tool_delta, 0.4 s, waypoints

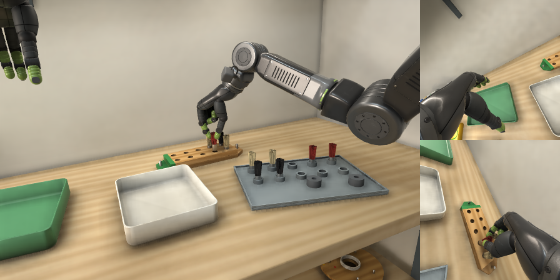R -8 247 747, 0 100 0, -90 0 44, 2, tips 18 35 124, 16 58 125, 6 45 62, -10 43 56, -22 42 51. L -279 34 460, 0 100 0, 57 0 -82, 96, tips 15 12 123, 21 -106 124, 4 -106 125, -13 -107 122, -28 -104 102. Camera 322, -2 33 94, 100 7 0

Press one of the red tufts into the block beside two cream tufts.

R499499505500500501498t501531485i506469484m500499500r500499500l500500500 L500500500499500499500
